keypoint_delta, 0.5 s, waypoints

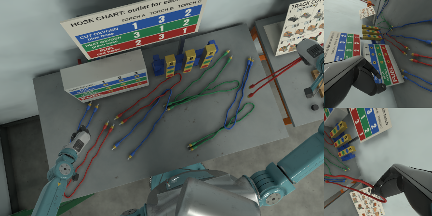R 468 738 311, 41 90 17, -46 4 89, 0, tips 16 40 125, 17 50 125, 6 45 63. L -349 1017 91, -44 76 47, -73 0 -69, 9, tips 15 -29 125, 15 -63 126, 6 -44 75. Base. Camera 1274, 0 98 19, 100 0 0

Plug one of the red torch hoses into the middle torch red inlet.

R327486465488503519489498519t503535483i506469483m500500500 L500500500497500496503500502t500500500i500500500m500500499 B500500500
